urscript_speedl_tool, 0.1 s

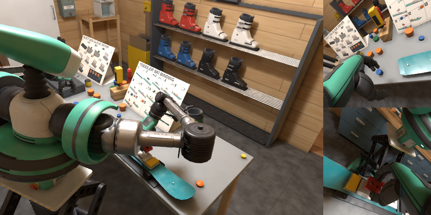R -36 689 733, 0 100 1, -77 0 -64, 33, tips 15 23 124, 24 71 125, 6 71 125, -10 42 56, -22 42 51. L -491 646 1080, -1 100 0, -39 0 -92, 63, tips 15 -8 125, 24 -85 125, 6 -86 126, -10 -40 66, -22 -39 60. Base. Camera 817, 3 55 83, 100 -5 0

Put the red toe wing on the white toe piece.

speedl(in_tool([-0.016, 0.019, 0.046, 0.00, 0.01, -0.21]), a=5) # right
rq_move(207) # right
set_thumb([0.000, 0.000, 0.000]) # right
set_index([0.000, 0.000, 0.000]) # right
set_middle([0.000, 0.000, 0.000]) # right
set_ring([0.000, 0.000, 0.000]) # right
set_little([0.000, 0.000, 0.000]) # right
speedl(in_tool([0.000, 0.000, 0.000, 0.00, 0.00, 0.00]), a=5) # left
rq_move(89) # left
set_thumb([0.000, 0.000, 0.000]) # left
set_index([0.000, 0.000, 0.000]) # left
set_middle([0.000, 0.000, 0.000]) # left
set_ring([0.000, 0.000, 0.000]) # left
set_little([0.000, 0.000, 0.000]) # left
set_base([0.000, 0.000, 0.00])
